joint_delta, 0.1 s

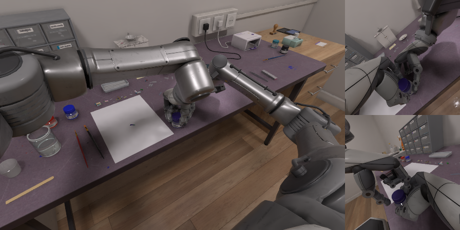R joints 21 61 -9 99 123 -81 1, 510 -311 772, -55 61 -57, 74 67 0, 32, tips 14 25 134, 26 71 135, 6 74 135, -11 47 60. L joints 105 -4 -80 68 -117 81 -89, 505 -310 797, 0 0 -100, -99 11 0, 27, tips 14 -21 134, 16 -81 135, 7 -47 80, -11 -43 71. Torso joints 524. Camera 125 -48 1229, 62 -39 -68, -53 -85 0

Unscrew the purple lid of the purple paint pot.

R496500501505499503498485t498540485i496482494m500480492r500500500 L495530492531506435423504t500500500i499490500m500500500r500500500
